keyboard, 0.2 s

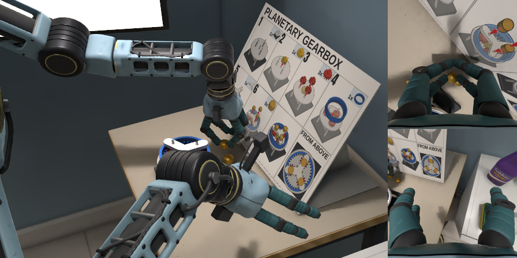R 89 600 607, 57 68 46, 63 0 -77, 112, tips 19 -74 127, 19 75 127, -19 74 127, -19 -74 127. L 26 724 943, 6 99 14, 94 -1 -34, 0, tips 19 8 127, 19 -3 126, -19 -15 130, -19 16 130. Base. Camera 763, -4 59 80, 100 7 0

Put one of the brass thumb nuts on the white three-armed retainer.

L> r4 thumb 0 1 0
